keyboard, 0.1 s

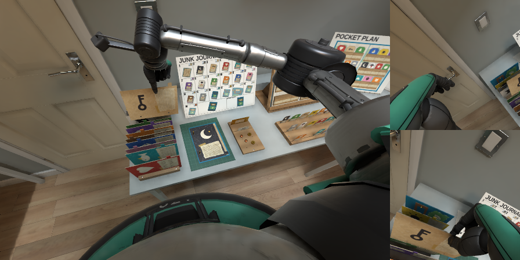R -135 320 389, -11 99 -9, -11 8 99, 0, tips 15 42 124, 17 53 126, 7 44 63, -10 42 57, -22 41 51. L -363 71 242, 0 100 0, 25 0 -97, 96, tips 15 12 123, 21 -106 124, 4 -106 125, -13 -107 122, -28 -104 102. Base. Head -14 54. Camera 578, 1 83 56, 100 -1 0

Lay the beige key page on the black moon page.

R> d13 f4 k3 e3 j1
